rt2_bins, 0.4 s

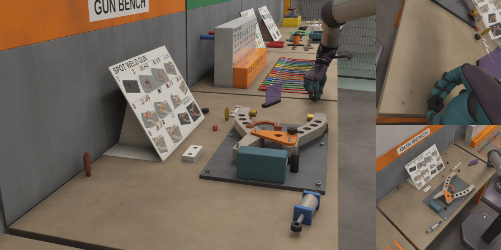R 350 -441 17, 0 0 -100, 40 92 0, 23, tips 15 27 124, 24 65 125, 6 65 125, -10 40 66, -21 39 59. Base. Camera 293 1368 487, 31 -90 -32, -95 -32 -1

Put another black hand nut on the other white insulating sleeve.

0 128 128 138 128 128 128 236 128 128 128 128 127 128 128 127 128 128 128 126 129 128 126 128 128 128
